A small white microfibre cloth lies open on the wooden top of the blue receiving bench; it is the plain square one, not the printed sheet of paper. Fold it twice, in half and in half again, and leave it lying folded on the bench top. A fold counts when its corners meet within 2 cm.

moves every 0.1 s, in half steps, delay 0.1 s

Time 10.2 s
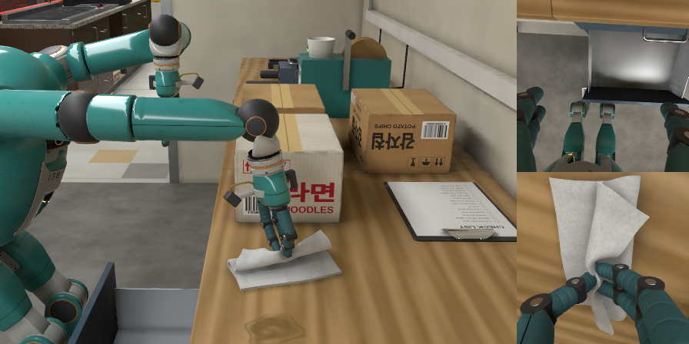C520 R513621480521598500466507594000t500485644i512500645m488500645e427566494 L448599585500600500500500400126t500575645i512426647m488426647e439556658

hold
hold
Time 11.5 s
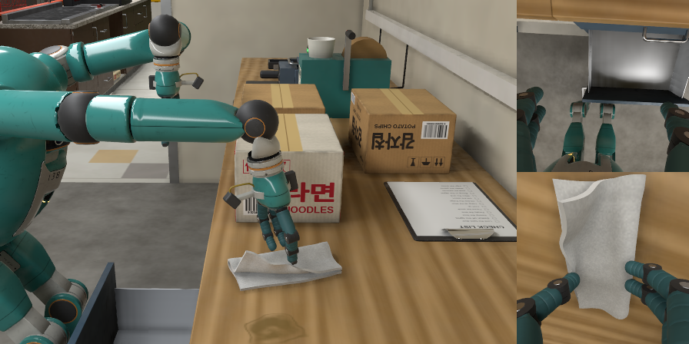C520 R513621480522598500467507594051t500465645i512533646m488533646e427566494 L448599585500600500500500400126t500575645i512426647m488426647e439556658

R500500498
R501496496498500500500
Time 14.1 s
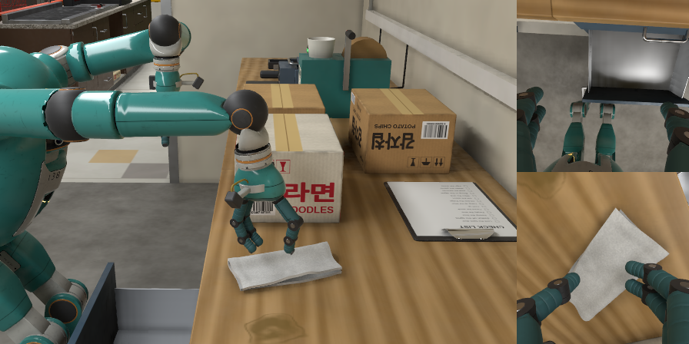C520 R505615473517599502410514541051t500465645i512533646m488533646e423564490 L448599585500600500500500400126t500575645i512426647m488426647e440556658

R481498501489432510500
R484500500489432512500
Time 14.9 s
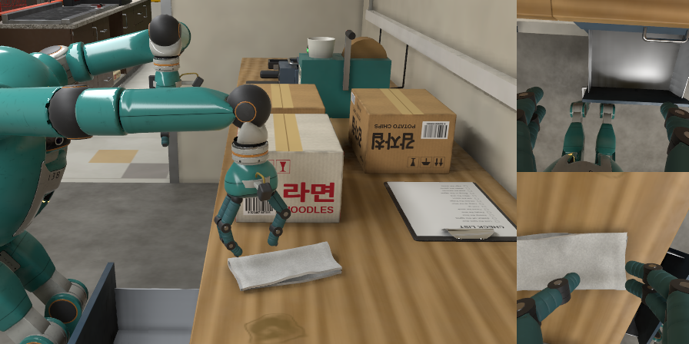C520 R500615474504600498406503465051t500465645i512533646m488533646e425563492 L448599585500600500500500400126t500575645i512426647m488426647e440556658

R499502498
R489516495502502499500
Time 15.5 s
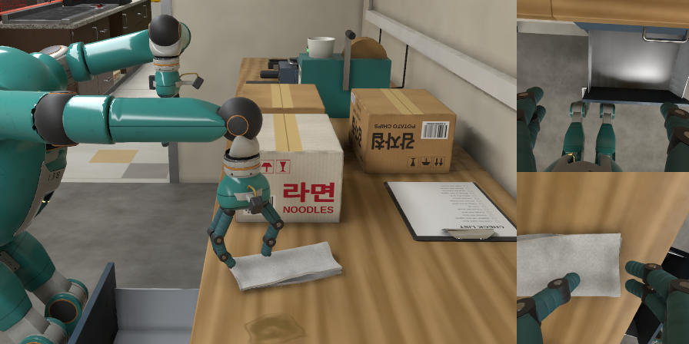C520 R496620472506600501406506466051t500465645i512533646m488533646e419565484 L448599585500600500500500400126t500575645i512426647m488426647e440556658

R496526499
R500524500
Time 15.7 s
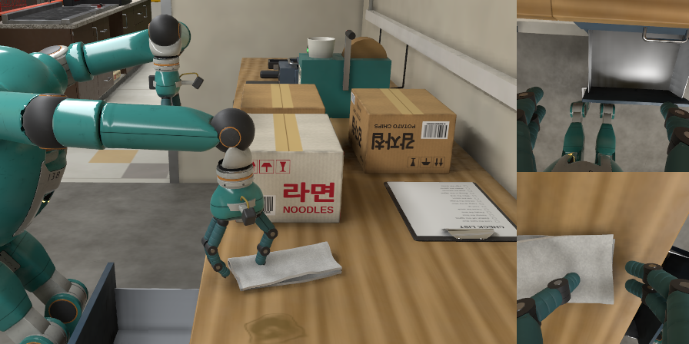C520 R494625471506600502406507466051t500465645i512533646m488533646e417566482 L448599585500600500500500400126t500575645i512426647m488426647e439556658

R500520500
R500512500
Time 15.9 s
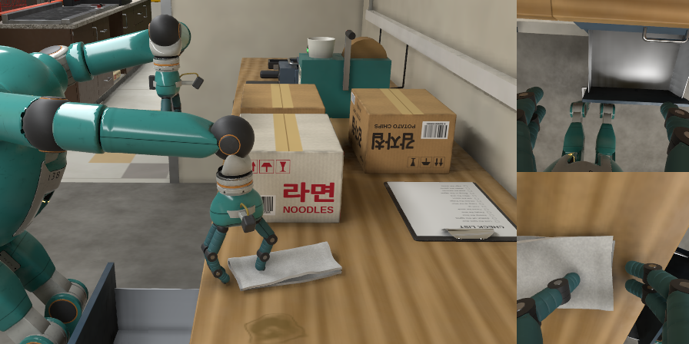C520 R494627471506600503406507466051t500465645i512533646m488533646e417566482 L448599585500600500500500400126t500575645i512426647m488426647e439556658

Rt500501500
R500508500500500500500
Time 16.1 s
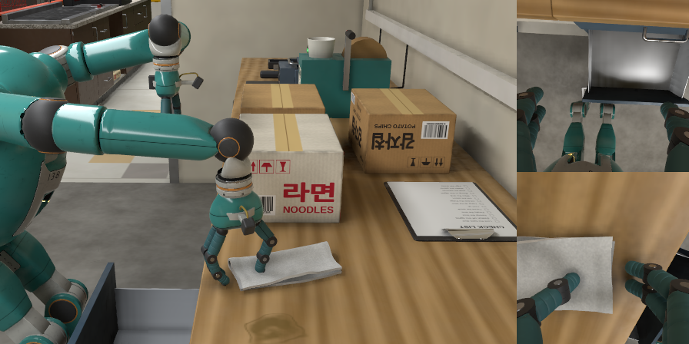C520 R494627471507600502406507466051t500465645i512533646m488533646e417567482 L448599585500600500500500400126t500575645i512426647m488426647e439556658

hold
Rt500501501m500500501
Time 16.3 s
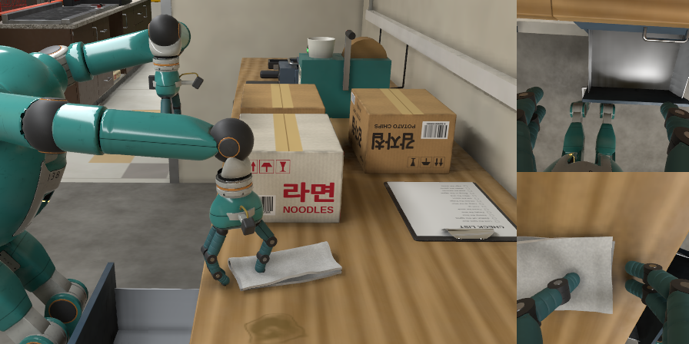C520 R494627471507600502406507466051t500465645i512533646m488533646e417566482 L448599585500600500500500400126t500575645i512426647m488426647e440556658

Rt500504501i500497501m500497501
Rt500505500i500496500m500496500
Rt500506499i500495500m500495500
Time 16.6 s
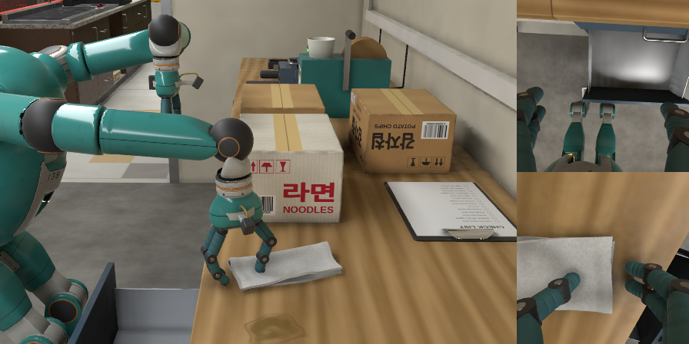C520 R494627471507600502406507466050t500466646i512533646m488533646e417566482 L448599585500600500500500400126t500575645i512426647m488426647e440556658

Rt500506500i500495500m500495500
Rt500505500i500495500m500495500
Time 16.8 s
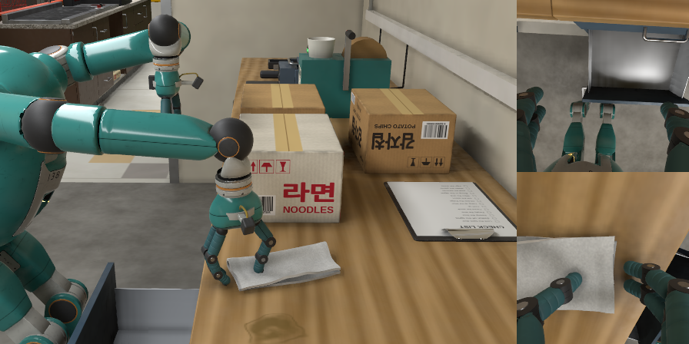C520 R494627472507600502406507466045t500468646i512530646m488531646e417566482 L448599585500600500500500400126t500575645i512426647m488426647e440556658

Rt500505500i500495500m500495500
Rt500506500i500495500m500495500
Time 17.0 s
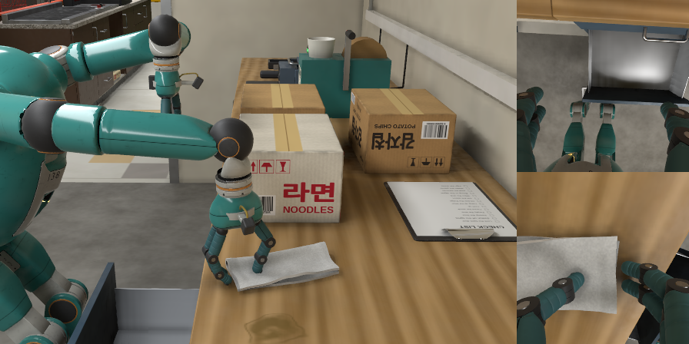C520 R494627472507600503406508466039t500471646i512527646m488528646e416567481 L448599585500600500500500400126t500575645i512426647m488426647e440556658

Ri500495500m500496500
Rt500505500i500496500m500496500
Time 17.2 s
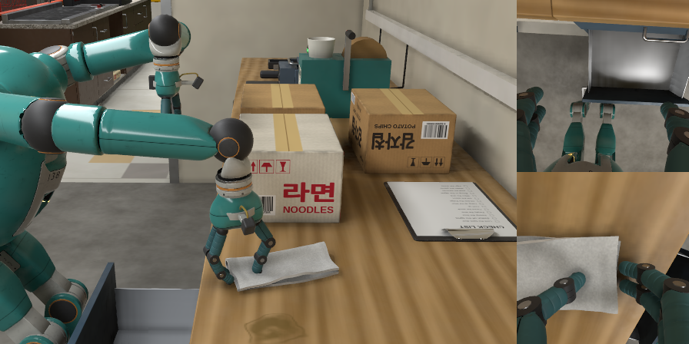C520 R494627472507600503406508466035t500473646i512524646m488525646e416567481 L448599585500600500500500400126t500575645i512426647m488426647e439556658

Rt500501499i500495500m500496500
Ri500496500m500496500
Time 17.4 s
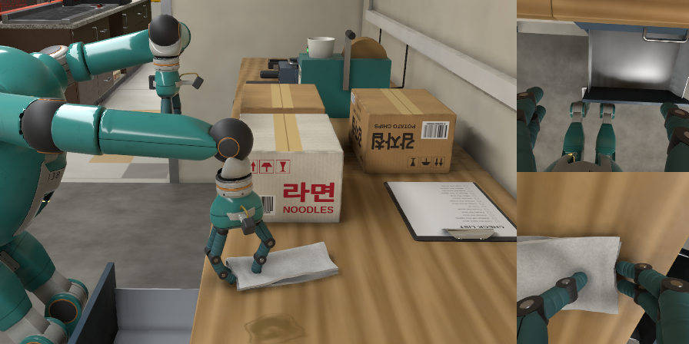C520 R494627472508600503406508466031t500474646i512522646m488523646e416567481 L448599585500600500500500400126t500575645i512426647m488426647e439556658

Ri500496500m500496500
Rt500499500i500495500m500496500
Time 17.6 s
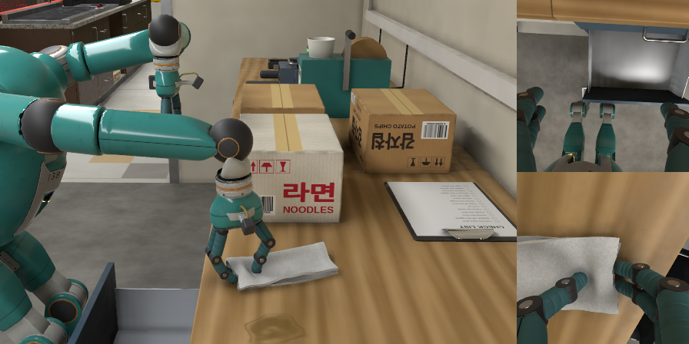C520 R494627472508600503406508466030t500473645i512520646m488521646e416567481 L448599585500600500500500400126t500575645i512426647m488426647e439556658

Rm500496500
Ri500495500m500496500
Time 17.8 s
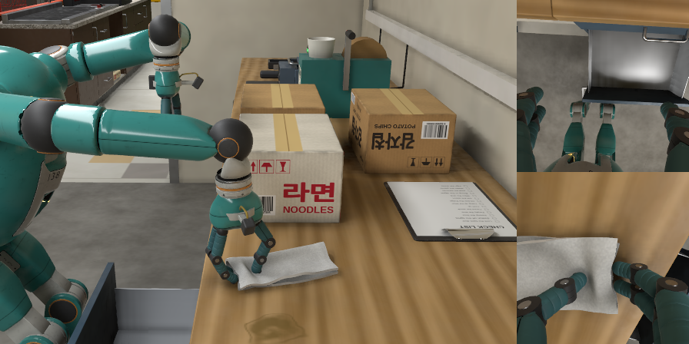C520 R494627472508600503406508466028t500473645i512517646m488518646e416567481 L448599585500600500500500400126t500575645i512426647m488426647e439556658

Rt500499500i500495500m500496500
Ri500495500m500496500
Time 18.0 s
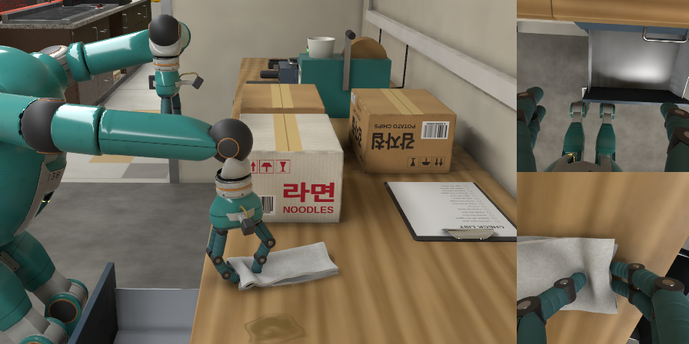C520 R494627472508600503406508466026t500472645i512515646m488516646e416567481 L448599585500600500500500400126t500575645i512426647m488426647e439556658

Ri500495500m500495500
Rt500499501i500495500
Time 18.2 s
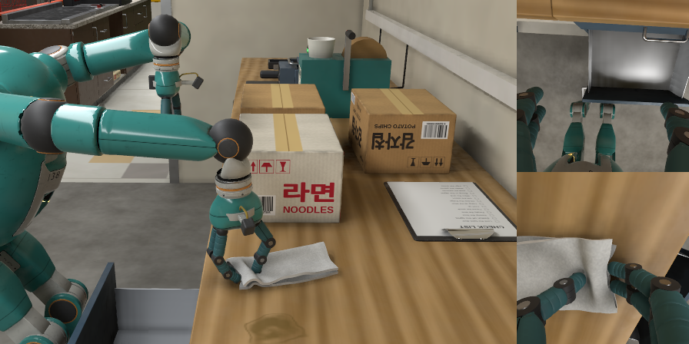C520 R494627472507600503406508466024t500472645i512512647m488514646e416567481 L448599585500600500500500400126t500575645i512426647m488426647e439556658

Ri500495500m500495500
Ri500495500m500495500
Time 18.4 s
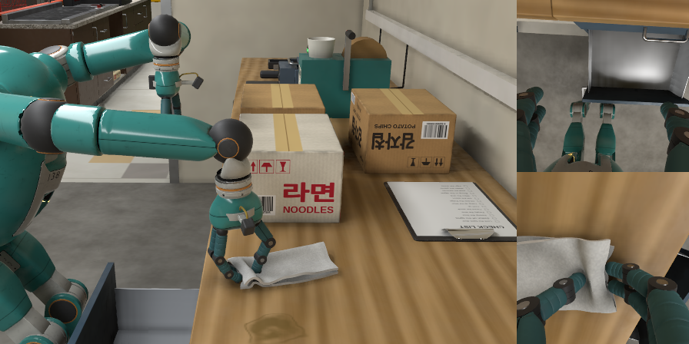C520 R494627472507600503406508466022t500472645i512510647m488512647e416567481 L448599585500600500500500400126t500575645i512426647m488426647e439556658

Ri500495500m500495500
Ri500494500m500495500
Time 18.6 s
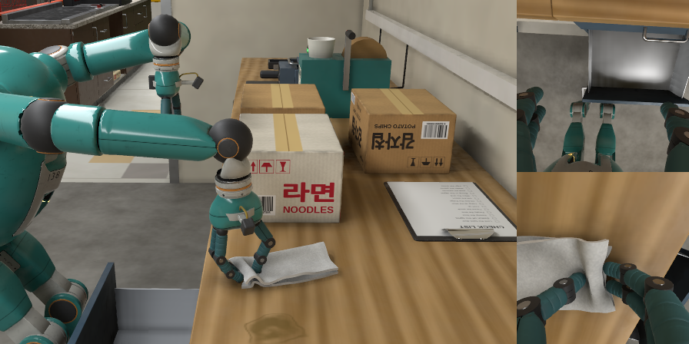C520 R494627472508600503406508466019t500472645i512507647m488509647e416567481 L448599585500600500500500400126t500575645i512426647m488426647e439556658

Ri500494500m500495500
Rm500495500
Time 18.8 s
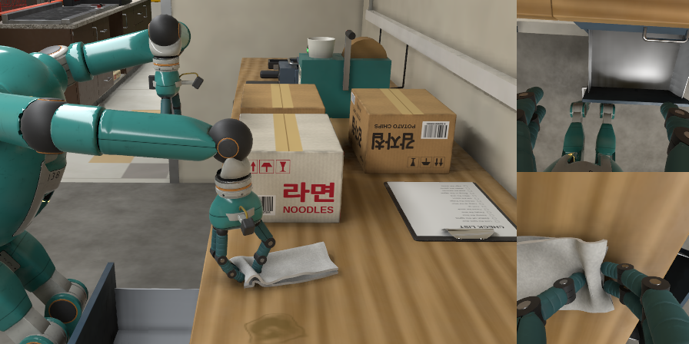C520 R494627472508600503406508466016t500472645i512504647m488507647e416567481 L448599585500600500500500400126t500575645i512426647m488426647e439556658

Rm500494499
Rt500505499i500495497m500496498
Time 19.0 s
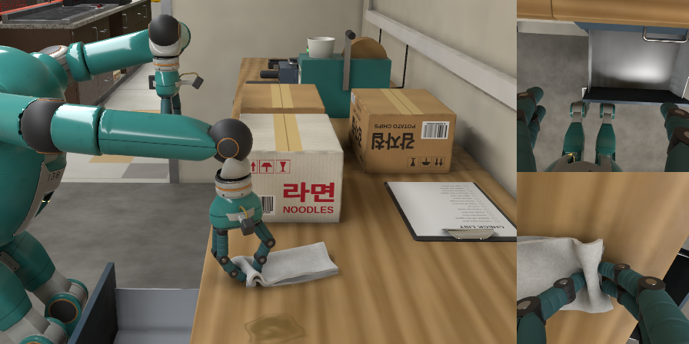C520 R494627472508600503406508466015t500472645i512502647m488505647e416567481 L448599585500600500500500400126t500575645i512426647m488426647e439556658

Rt500517495i500487493m500489494
Rt500527490i500480489m500483490
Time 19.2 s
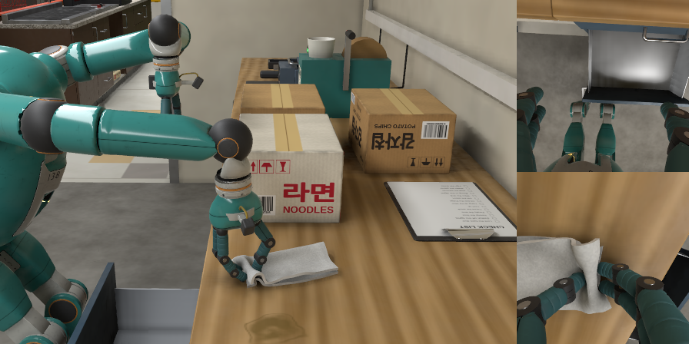C520 R494627472508600503406508466010t500473645i512499646m488501646e416567481 L448599585500600500500500400126t500575645i512426647m488426647e439556658

Rt500526489i500482489m500483490
Rt500524490m500485492
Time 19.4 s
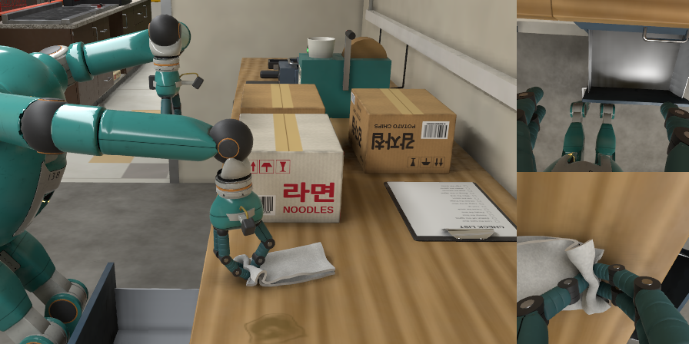C520 R494627472508600503406508466000t500479643i512495644m488496643e416567481 L448599585500600500500500400126t500575645i512426647m488426647e439556658

hold
hold
R506486500496500509500
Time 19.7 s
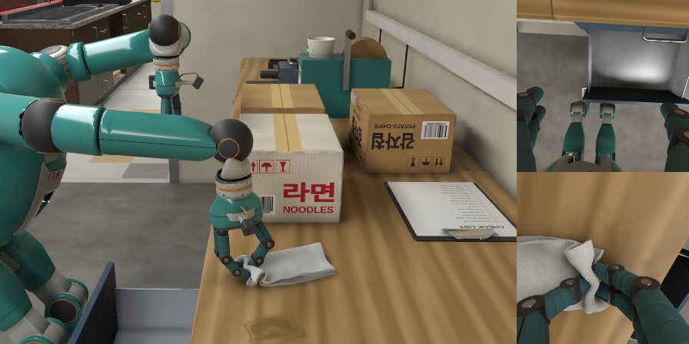C520 R494627472507600503406508466000t500480643i512495644m488496643e416567481 L448599585500600500500500400126t500575645i512426647m488426647e439556658

R516468504495500513500
R528462513495500505500m500485491
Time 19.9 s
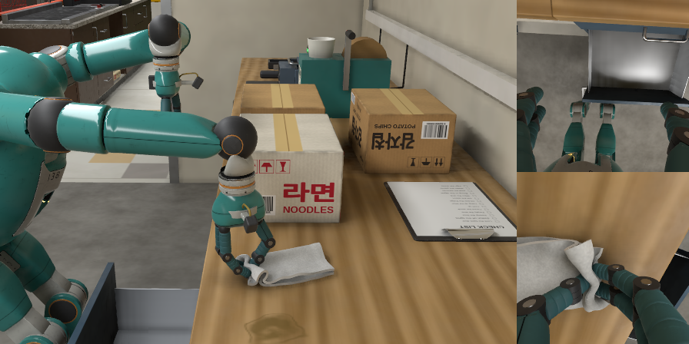C520 R495625472504600501406504466000t500480644i512495644m488496644e418567483 L448599585500600500500500400126t500575645i512426647m488426647e439556658

R531468514493500496500
R536476513492500490500
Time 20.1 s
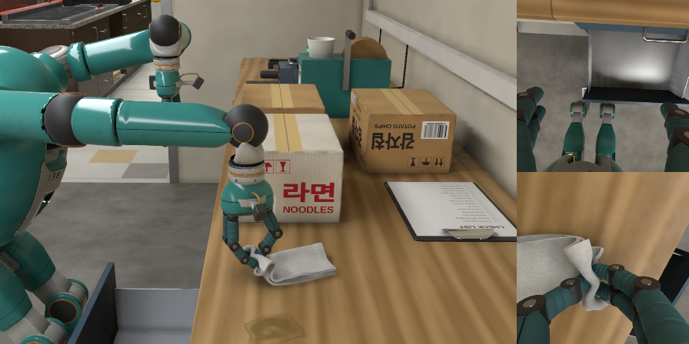C520 R498621473503600500406503466000t500480644i512495644m488496644e423566488 L448599585500600500500500400126t500575645i512426647m488426647e439556658

R542486515493500486500
R545494518494500484500
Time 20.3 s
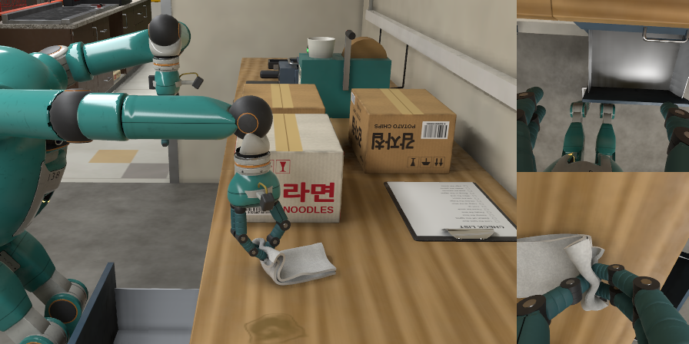C520 R504619475509600496406507466000t500480644i512495644m488496644e426565492 L448599585500600500500500400126t500575645i512426647m488426647e439556658

R545496518494500484500t500523489
R545498518494500482500
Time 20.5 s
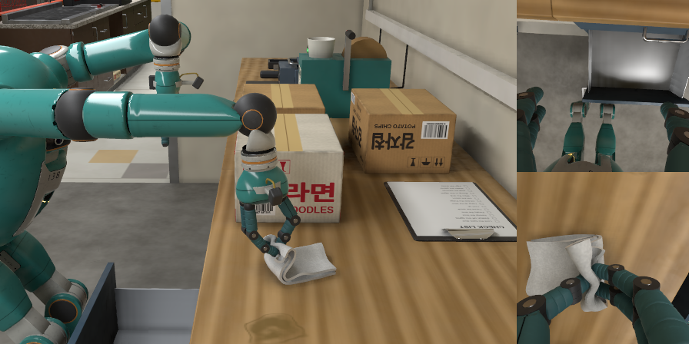C520 R509618477514599494407511466000t500480644i512495644m488496643e427565494 L448599585500600500500500400126t500575645i512426647m488426647e439556658

R544498515494500484500
R526500511496500491500
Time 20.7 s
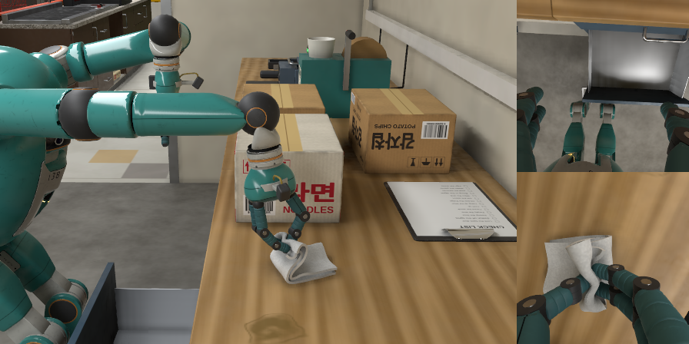C520 R513618478520598492408516466000t500480644i512495644m488496643e428565496 L448599585500600500500500400126t500575645i512426647m488426647e439556658

R511500505499500496500
hold
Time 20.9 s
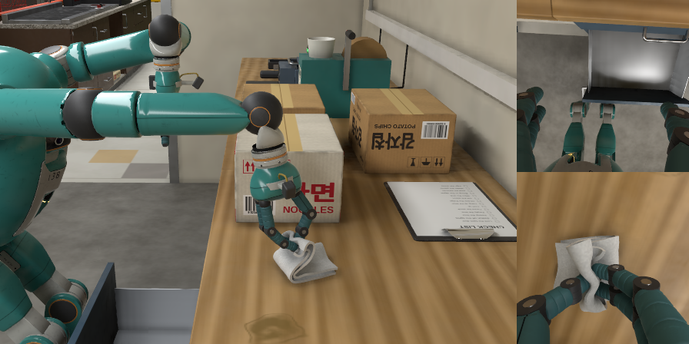C520 R515618479522597491408518466000t500480644i512495644m488496643e428565496 L448599585500600500500500400126t500575645i512426647m488426647e439556658

hold
R510504502499500496500
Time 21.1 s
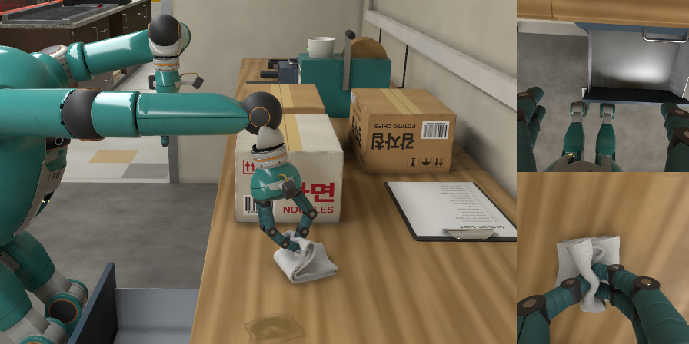C520 R515618479522597491408518465000t500480644i512495644m488496643e428565496 L448599585500600500500500400126t500575645i512426647m488426647e439556658

R517506506498500493500
R513504505
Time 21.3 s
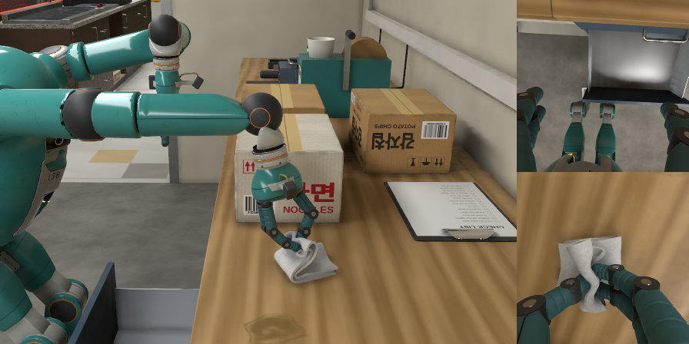C520 R517619480524597491408520465000t500480644i512495644m488496643e429566497 L448599585500600500500500400126t500575645i512426647m488426647e439556658

hold
R500500500
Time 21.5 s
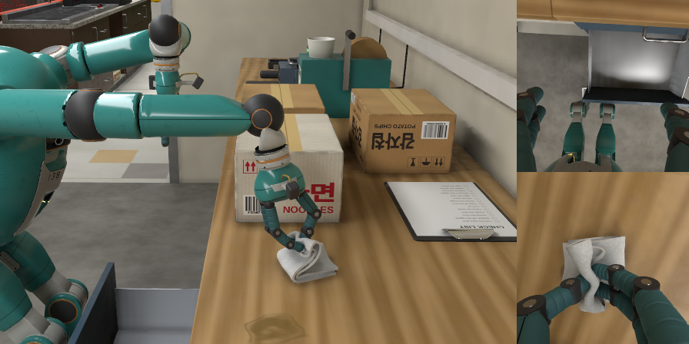C520 R517619480525596490408520465000t500480644i512495644m488496643e429566497 L448599585500600500500500400126t500575645i512426647m488426647e439556658

hold
Ri500484490
R502498500500500498500t500517493i500493495m500494496
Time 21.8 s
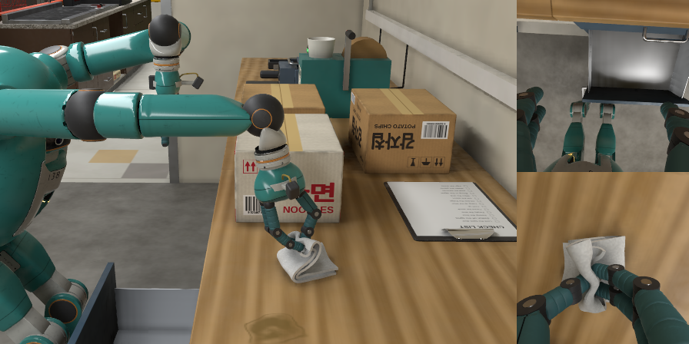C520 R517619480525596490408520465000t500480644i512495644m488496643e429566497 L448599585500600500500500400126t500575645i512426647m488426647e439556658

R504496501t500502499i500515501m500515502
Rt500489502i500531503m500532504
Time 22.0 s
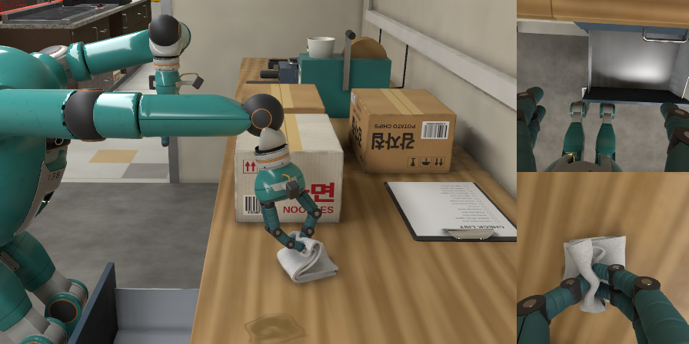C520 R518618480526596491409521465000t500481643i512498644m488499644e429566497 L448599585500600500500500400126t500575645i512426647m488426647e439556658

R504498501t500484502i500536502m500530503
R504500501499500498500t500484502m500527501
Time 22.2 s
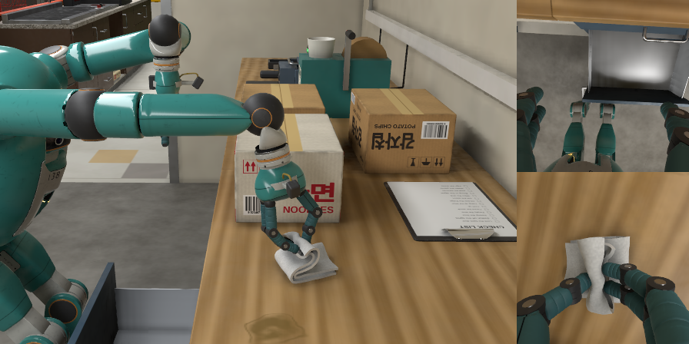C520 R518618480526596491409521465030t500473645i512520647m488520647e429566498 L448599585500600500500500400126t500575645i512426647m488426647e439556658

R503500503t500493501i500514500m500514500
R504500501t500498500i500505500
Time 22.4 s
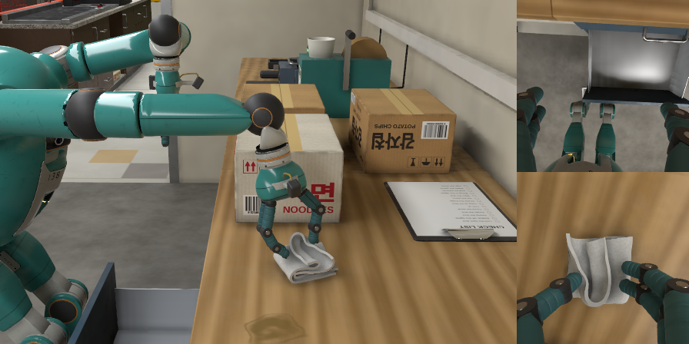C520 R518618480527596490409522465049t500466646i512532646m488531647e429566497 L448599585500600500500500400126t500575645i512426647m488426647e439556658

R506500501500500498500i500501500m500502500
R507500504499500496500
